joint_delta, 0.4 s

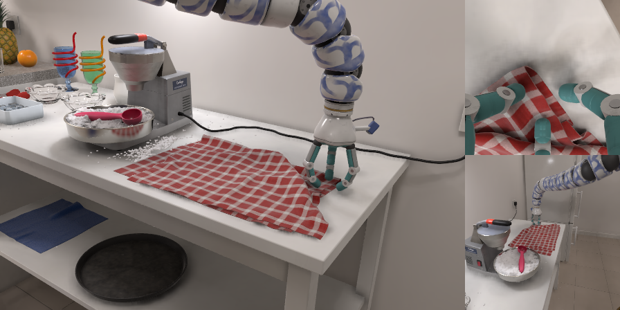R joints -6 19 26 3 26 -27 116, 700 -601 21, 0 1 -100, -94 -35 0, 40, tips 0 -29 146, 24 14 147, -24 14 147. Torso joints 769. Camera -137 -893 406, 78 51 -36, 56 -83 3

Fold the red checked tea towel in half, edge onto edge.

R508501494498494504500502t500499501i501501500m499501500
